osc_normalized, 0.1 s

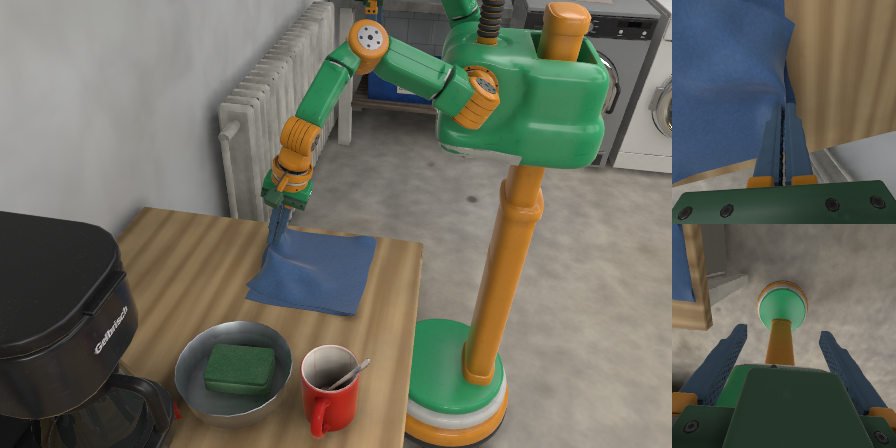R 279 15 1153, 0 0 -100, 0 -100 0, 80. L 405 361 901, 25 0 -97, 97 1 25, 2. Camera 145 1094 1516, 15 -78 -60, -98 -20 1

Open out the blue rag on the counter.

[0.000, 0.000, 0.000, 0.000, 0.000, 0.000, -1.00, -0.015, 0.009, 0.139, 0.006, 0.035, 0.000, 0.99]
